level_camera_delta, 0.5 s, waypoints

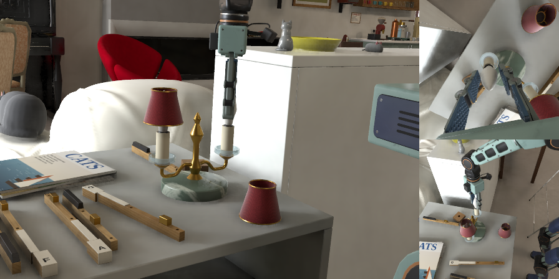R 55 198 1139, 0 100 -1, -8 -1 -100, 43. Camera 384, 1 23 97, 100 -5 0

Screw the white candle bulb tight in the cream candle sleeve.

R499499501500387501500
